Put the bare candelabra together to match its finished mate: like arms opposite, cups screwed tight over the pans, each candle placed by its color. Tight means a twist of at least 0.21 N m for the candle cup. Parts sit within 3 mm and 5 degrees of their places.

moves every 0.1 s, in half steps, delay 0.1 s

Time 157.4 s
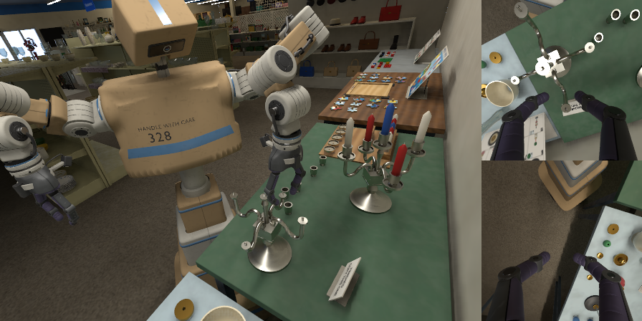C531 R376593356500600500593499464036t500473646i500526646e326513375 L515597364497600503584501555041t500529646i500471647e536513412

L501476516495534497500i500498500
L501480513495530497500
L501484510497524497500
L501488507499516499500
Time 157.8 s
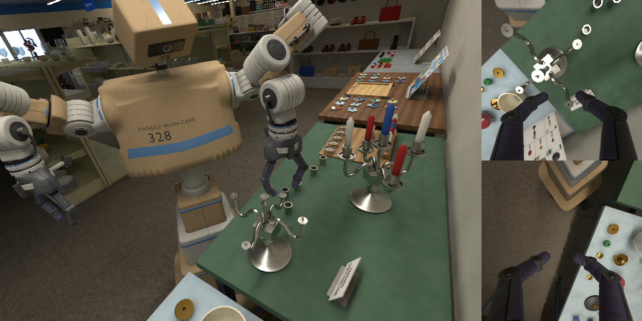C531 R376593356500600500593499464036t500473646i500526646e326513375 L515593366500600500594500534044t500531646i500470647e536509416

L501490504499510499500
L501494504
hold
hold
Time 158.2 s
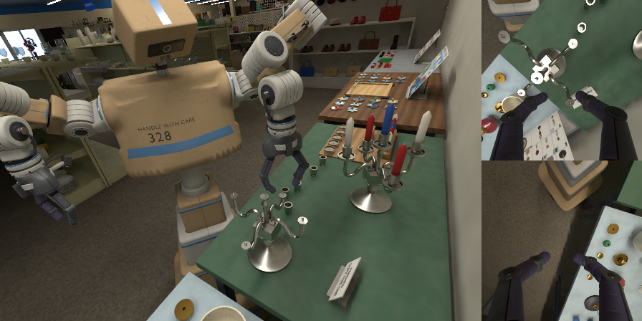C531 R376593356500600500593499464036t500473646i500526646e326513375 L515591367501600499596499528045t500531646i500469647e535507417

hold
B500499504
B499497514
B497494528
B496491543
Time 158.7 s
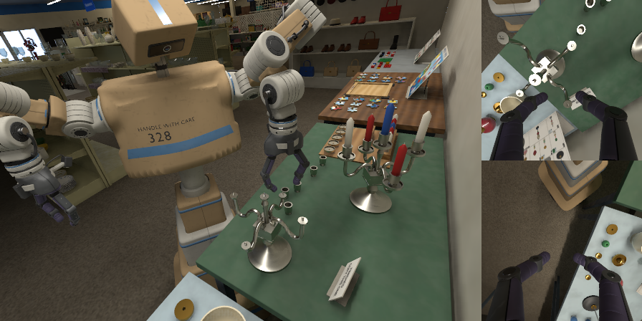C531 R378593355500600500594499466036t500473646i500526646e327513373 L517592369501600500595500530045t500531646i500469647e535507419

B495489556
B494487567
B494485573
B494484577
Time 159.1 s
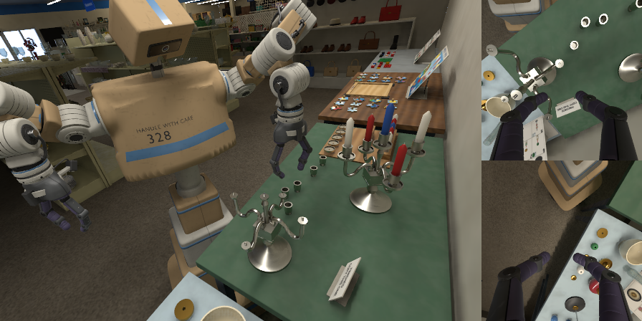C531 R389593348500600500598499482036t500473646i500526646e335513359 L523591385501600500589500546045t500531646i500469647e534507435

B494484576
B494486570
B494487563
B495490551
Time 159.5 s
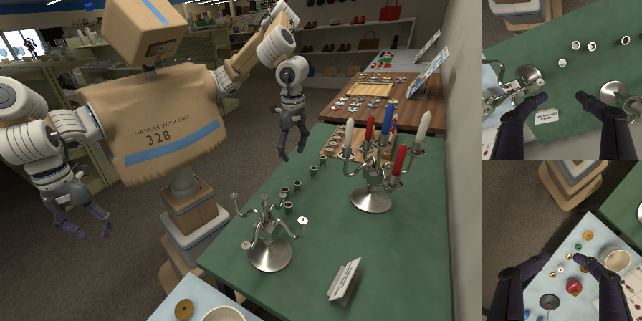C531 R404593341501600500600499503036t500473646i500526646e350513340 L528591405501600500577500564045t500531646i500469647e528507457

B497492538
B498495523
hold
hold
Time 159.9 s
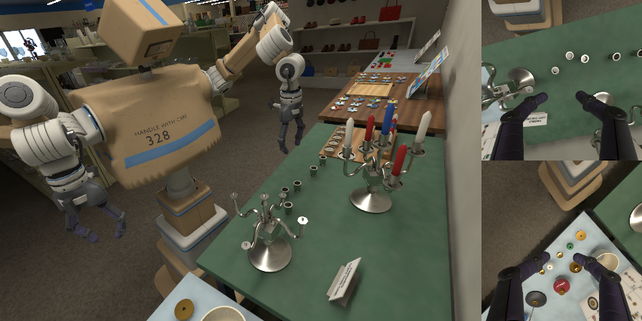C531 R412593339501600500599500513036t500473646i500526646e359513332 L529591415501600500571500571045t500531646i500469647e522507469

hold
L502500509500504500500t500501500 B500500500
L508502515500508500500i500499500
L517504528500516500500
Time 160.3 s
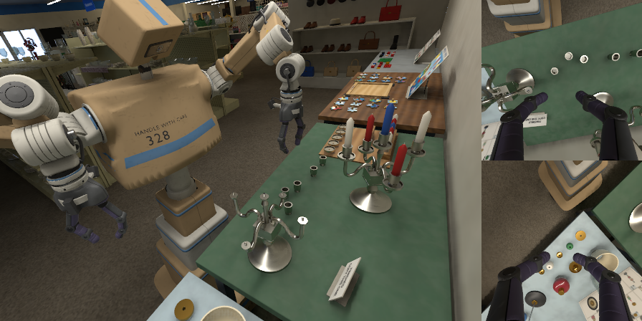C531 R412593339501600500599499513036t500473646i500526646e359513332 L529592416501600500572499569045t500531646i500469647e522507469

L525506540500524500500t500502500i500498500
L531510550500530500500
L534512556500534500500t500503500i500498500
L536514559500538500500t500502500
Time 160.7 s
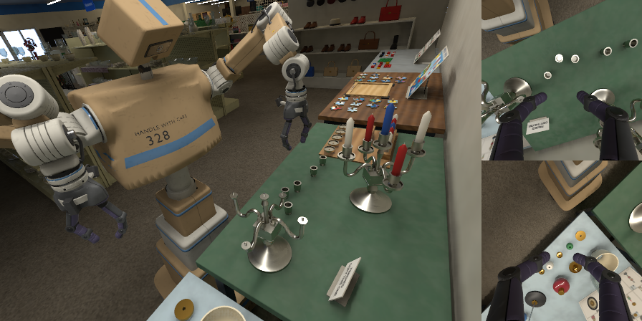C531 R412593339501600500599499513036t500473646i500526646e359513332 L535594424501600500583500555048t500533646i500468647e525508475

L538512557500536500500t500502500i500498500e522516545
L538512557500536500500
L536512559501536499500t500502500i500497500
L536512559501536499500e516520539
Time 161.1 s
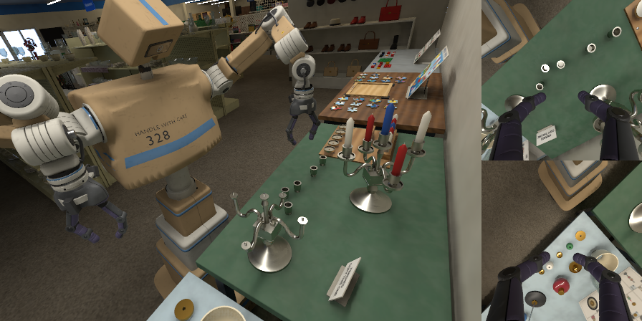C531 R412593339501600500599499513036t500473646i500526646e359513332 L544597437500600499596500529052t500535646i500466647e530511488

L538512557501538499500t500502500i500497500e518524541
L537512556501536499500
L535512557501536499500t500502500i500498500
L535512557501536499500
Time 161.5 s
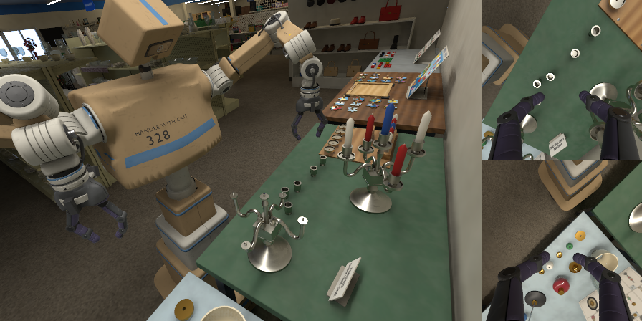C531 R412593339501600500599499513036t500473646i500526646e359513332 L551600447500600500600500506056t500537646i500464647e532514495

L535514557501536499500t500502500i500498500
L531518553504536496500
L531520550507534493500
L530524548510534491500t500501500e509524513
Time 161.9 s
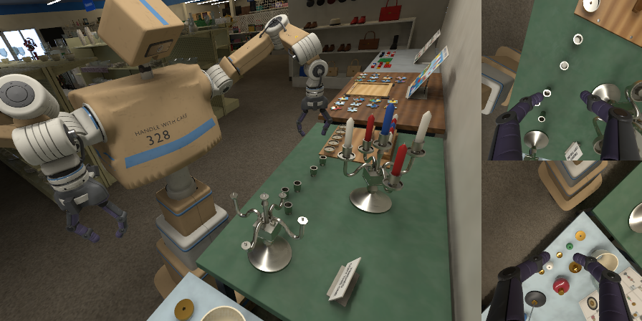C531 R412593339501600500599499513036t500473646i500526646e359513332 L558604458502600501598499480060t500538646i500462647e533517503

L529526547512534489500t500501500i500499500e511528515
L527528548512534489500e508522515
L527526548512534489500t500501500i500499500
L530526548511534488500e507524520
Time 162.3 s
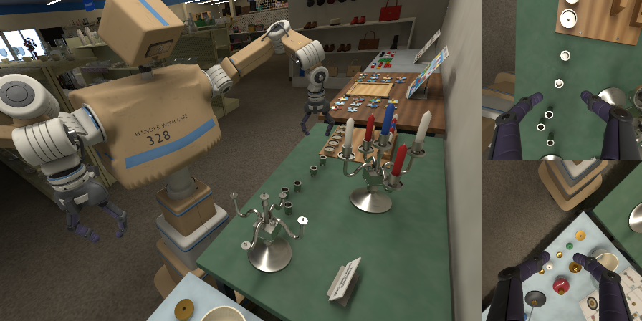C531 R412593339501600500599499513036t500473646i500526646e359513332 L565610468509599508590495456061t500539646i500461647e535522507

L530526546511532488500t500501500i500498500e507528523
L529528547512532489500t500501500e506530524
L529528547512534489500t500501500e504536529
L530528548512534489500e504542534
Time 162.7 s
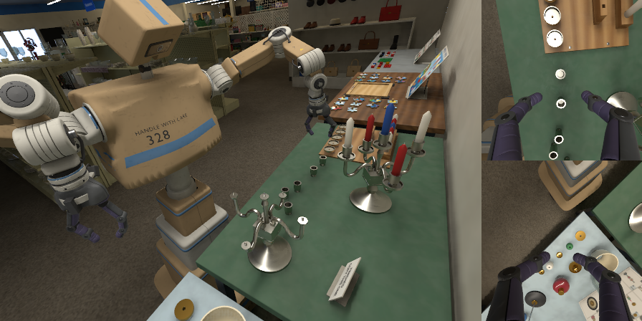C531 R412593339501600500599499513036t500473646i500526646e359513332 L572616478519597512576493436063t500540646i500460647e536527512

L527528548512532489500t500501500e499540535
L528528550511534488500e496542538
L527528548511534488500t500501500i500499500e493546544
L529526547509534489500e491548543
